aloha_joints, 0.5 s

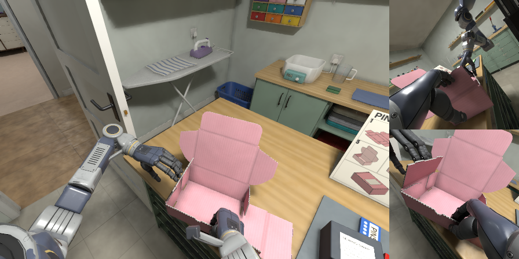R joints -14 -6 -34 121 -25 -79 56, 345 23 903, 7 31 -95, 99 -11 3, 0, tips 15 40 124, 21 53 124, 4 52 125, -13 51 121, -28 49 109. L joints 51 48 -53 60 110 -108 -92, 446 203 963, -12 -60 -80, 15 78 -61, 83, tips 15 2 124, 21 -96 125, 4 -96 125, -13 -96 122, -28 -97 106. Torso joints 618. Base. Head 14 40. Camera 114 22 1489, 74 18 -65, 24 -97 0
[0.884, 0.832, -0.917, 1.048, 1.927, -1.891, -1.607, 0.86, 0.015, 0.002, 0.124, 0.021, -0.096, 0.125, 0.004, -0.096, 0.125, -0.013, -0.096, 0.122, -0.028, -0.097, 0.106, -0.251, -0.105, -0.597, 2.112, -0.433, -1.373, 0.986, 0.00, 0.015, 0.040, 0.124, 0.021, 0.053, 0.124, 0.004, 0.052, 0.125, -0.013, 0.051, 0.121, -0.028, 0.049, 0.109, 0.618, 0.000, 0.000, 0.000, 0.244, 0.702]

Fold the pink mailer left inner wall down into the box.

[0.881, 0.801, -0.932, 1.137, 1.876, -1.834, -1.561, 0.87, 0.015, 0.002, 0.124, 0.021, -0.097, 0.125, 0.004, -0.096, 0.125, -0.013, -0.097, 0.122, -0.028, -0.097, 0.106, -0.251, -0.108, -0.597, 2.097, -0.435, -1.367, 0.995, 0.00, 0.018, 0.074, 0.106, 0.020, 0.036, 0.116, 0.005, 0.043, 0.121, -0.012, 0.047, 0.120, -0.027, 0.048, 0.108, 0.618, 0.000, 0.000, 0.000, 0.244, 0.702]
